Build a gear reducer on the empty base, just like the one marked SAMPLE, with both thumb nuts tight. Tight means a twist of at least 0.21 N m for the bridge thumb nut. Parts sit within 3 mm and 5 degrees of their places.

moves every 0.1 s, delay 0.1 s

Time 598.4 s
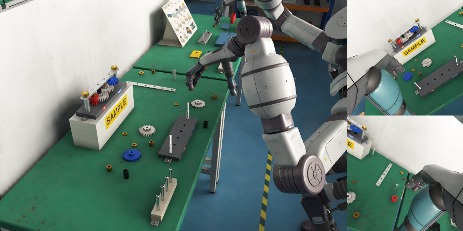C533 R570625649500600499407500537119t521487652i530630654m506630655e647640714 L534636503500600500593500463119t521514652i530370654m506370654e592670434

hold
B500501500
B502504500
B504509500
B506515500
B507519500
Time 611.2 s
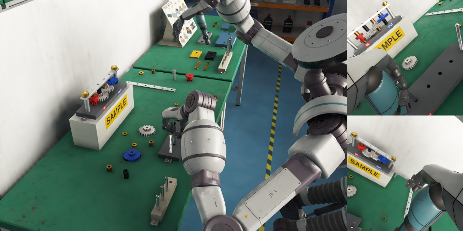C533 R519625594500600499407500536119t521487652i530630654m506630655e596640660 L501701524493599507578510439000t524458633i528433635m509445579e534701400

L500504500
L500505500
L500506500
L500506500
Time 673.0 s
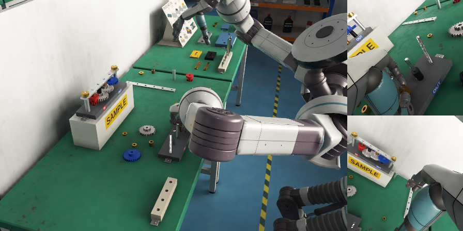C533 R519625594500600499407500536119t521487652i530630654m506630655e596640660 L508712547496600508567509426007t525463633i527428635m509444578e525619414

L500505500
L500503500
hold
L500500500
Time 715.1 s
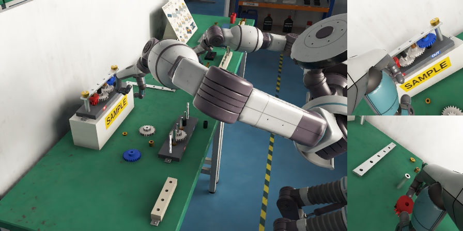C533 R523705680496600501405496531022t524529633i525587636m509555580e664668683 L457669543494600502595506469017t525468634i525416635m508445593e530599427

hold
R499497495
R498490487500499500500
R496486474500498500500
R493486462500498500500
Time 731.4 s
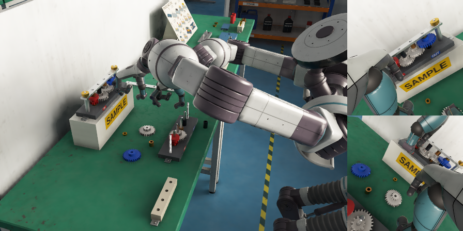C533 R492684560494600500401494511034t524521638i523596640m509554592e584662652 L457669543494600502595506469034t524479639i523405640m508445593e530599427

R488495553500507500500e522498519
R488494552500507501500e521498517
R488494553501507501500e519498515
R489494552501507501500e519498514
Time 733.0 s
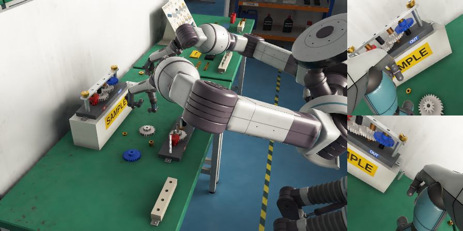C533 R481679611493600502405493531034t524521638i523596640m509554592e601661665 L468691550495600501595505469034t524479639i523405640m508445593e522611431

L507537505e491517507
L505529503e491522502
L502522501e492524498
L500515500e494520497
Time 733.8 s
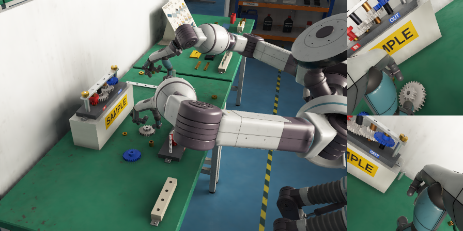C533 R481679610493600502405493531034t524521638i523596640m509554592e601661665 L471711552496600501595504469034t524479639i523405640m508445593e516625433

hold
hold
L500505500t500497494i501503495
L500510500t500496494i501505495
L500514500t500496496
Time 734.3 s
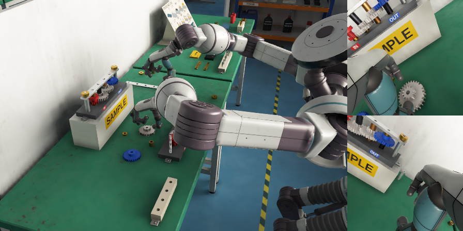C533 R481679611493600502405493531034t524521638i523596640m509554592e601661665 L471712552496600501595504469031t524477636i524407637m508445593e516626433

L499513500t500497499i500504499
L500509500i501505500
L500505500i501505500
Lt501498500i501505500
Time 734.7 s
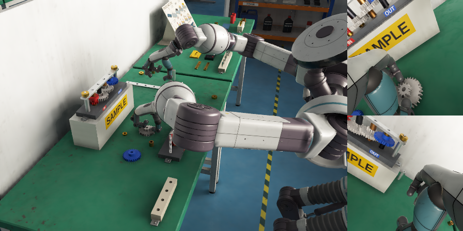C533 R481679611493600502405493531034t524521638i523596640m509554592e601661665 L471717552496600501595504469025t524474633i525412635m508445593e515627434

L500501500t500495500i500505500
Li500505500
Lt500496500i500502500
Lt500497500i500499500
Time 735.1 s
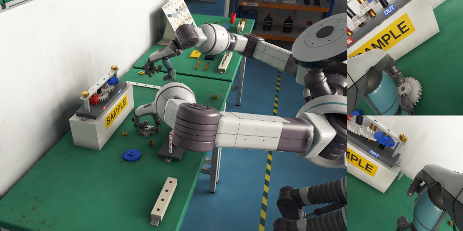C533 R481679611493600502405493531034t524521638i523596640m509554592e601661665 L471717552496600501595504469018t524469633i526418636m508446593e515628434

Lt500500499i500503499
Lt501497498i501507497m500500497
Lt501493497i502511496m500501496
L500497501
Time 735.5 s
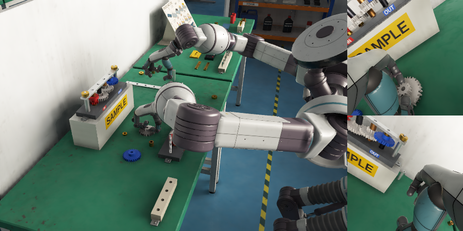C533 R481679611493600502405493531034t524521638i523596640m509554592e601661665 L471717552496600501595504469016t524468633i526419635m508446591e515628434

L500492501t501491498i502509497m500500496
L500487500m500500496
L500485500i501510497m500500496
L500486500t500494498i501509497m500500496
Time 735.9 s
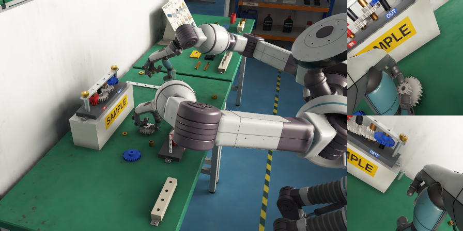C533 R481679611493600502405493531034t524521638i523596640m509554592e601661665 L471714552496600501595504469014t525467633i527419635m508446586e515626434

L500489500t500497498i500506498m500500496
L500493500t500498498i501505498m500500496
Lm500500496
Lt500498499m500499497
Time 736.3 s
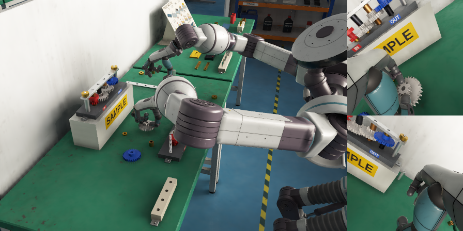C533 R481679611493600502405493531034t524521638i523596640m509554592e601661665 L471710552496600501595504469014t524467633i526419636m508446581e516624433

hold
hold
L503490499500501500500e502498496
L507480499500503500500e505493490
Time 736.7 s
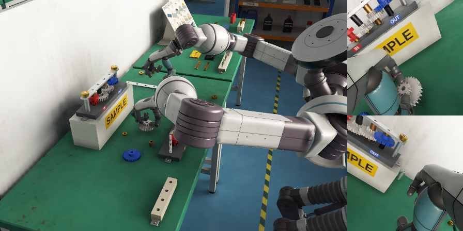C533 R481679611493600502405493531034t524521638i523596640m509554592e601661665 L471710552496600501595504469015t524467634i526419636m508445579e516624433

L515470497500507500500i501506498m500499500e508490486
L523467496500511500500
L531466495501514500500
L535470494501516499500t500497498
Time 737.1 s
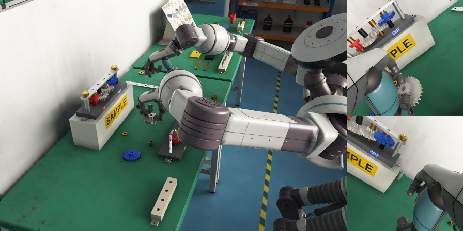C533 R481679611493600502405493531034t524521638i523596640m509554592e601661665 L480697551495600502590505456015t524467634i526419636m508444579e521619425

L537475494500518499500t500496498i501508497
L537477494500518499500t500495498e513495475
L535480495500516499500t500494497i501509496e511498477
L532484495500514499500t501493497i502510496e509500481
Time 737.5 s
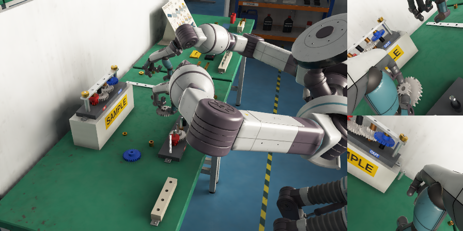C533 R481679611493600502405493531034t524521638i523596640m509554592e601661665 L493688549496600503579505438015t524467633i526419635m508444579e525616418

L526488496500511499500t501492497
L520491497500507499500
L513494498500504499500t500492497
L508497499500503499500t500495498i501508497m500500499
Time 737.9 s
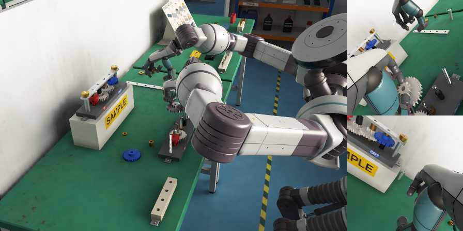C533 R481679611493600502405493531034t524521638i523596640m509554592e601661665 L503683548497600504570505429015t524467633i526419635m508444579e528616412

L504498500t500498499i500505498
hold
hold
hold
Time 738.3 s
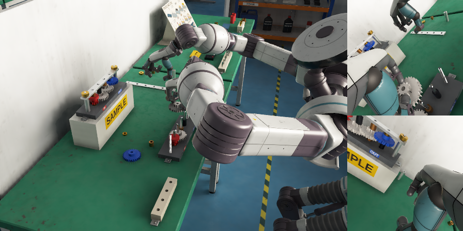C533 R481679611493600502405493531034t524521638i523596640m509554592e601661665 L504682548497600504568505427015t524467634i526419636m508444578e529616411

L504506499500499499500
L507512498500498499500
L509518497
L509519497499498500500
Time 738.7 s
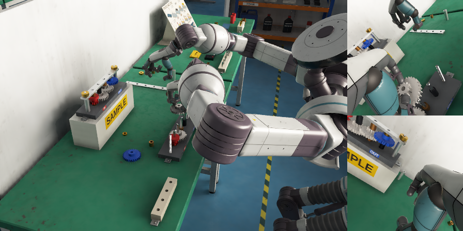C533 R481679611493600502405493531034t524521638i523596640m509554592e601661665 L506686547498600504570504428015t524467634i526419636m508444578e528616411

L507517498e496508501
L504514500e496507501
L501510500
L500506500
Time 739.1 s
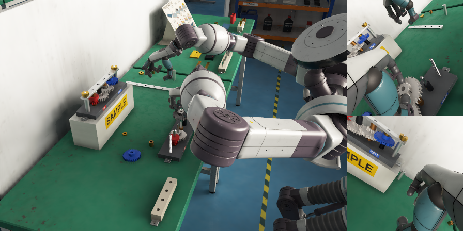C533 R481679611493600502405493531034t524521638i523596640m509554592e601661665 L508692546498600503571504429015t524467634i526419636m508444578e527619411

L500504500
L500504500
L500504500
L500504500
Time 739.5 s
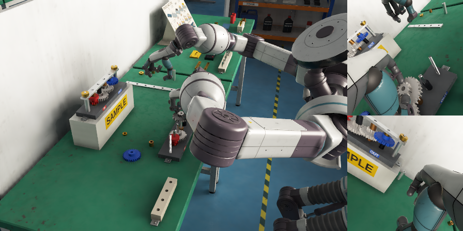C533 R481679611493600502405493531034t524521638i523596640m509554592e601661665 L508694546498600503571503429015t524467634i526419636m508444578e527619412

hold
hold
hold
L501505500
L501511500
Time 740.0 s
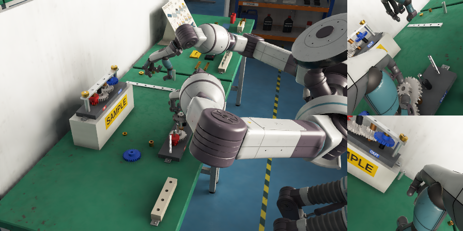C533 R481679611493600502405493531034t524521638i523596640m509554592e601661665 L508695546498600503571504429015t524467634i526419636m508444578e526620412

L500516500500501499500
L500517500
L500516500
L500513500
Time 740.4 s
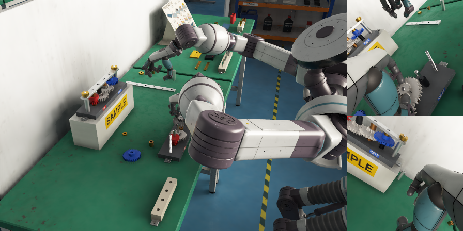C533 R481679611493600502405493531034t524521638i523596640m509554592e601661665 L508700546499600503570503429015t524467634i526419636m508444578e525622412

L500507500
hold
hold
hold
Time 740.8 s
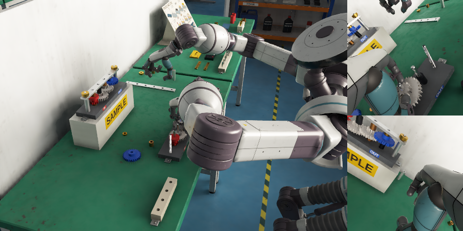C533 R481679611493600502405493531034t524521638i523596640m509554592e601661665 L509704546499600503570503429015t524467634i526419636m508444578e525623413

L500501500
L500503500e499504500
L500505500e498506500
L500506499500499500500
L500505499
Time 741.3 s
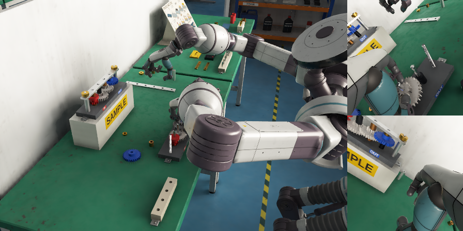C533 R481679611493600502405493531034t524521638i523596640m509554592e601661665 L509705546499600503570503429015t524467634i526419636m508444578e524624413

L500504500
L499502500
hold
L500500500
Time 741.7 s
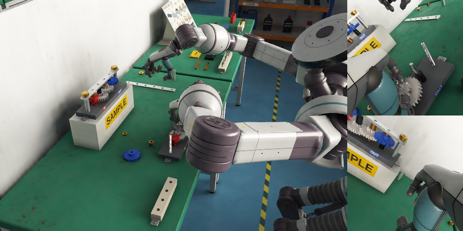C533 R481679611493600502405493531034t524521638i523596640m509554592e601661665 L508707546499600503571503429015t524467634i526419636m508444578e524625413

hold
hold
hold
L500501500i501504499
